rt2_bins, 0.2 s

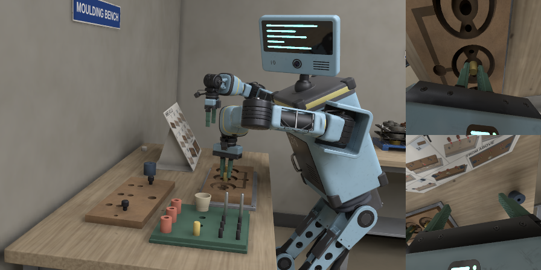R 421 -409 171, -1 1 -100, -37 -93 0, 110. L 415 33 35, 2 2 -100, 82 -57 0, 18. Base. Camera 742 1669 519, -13 -97 -19, -99 12 6

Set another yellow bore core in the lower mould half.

0 128 128 128 128 128 128 0 128 128 128 128 128 128 187 128 128 128
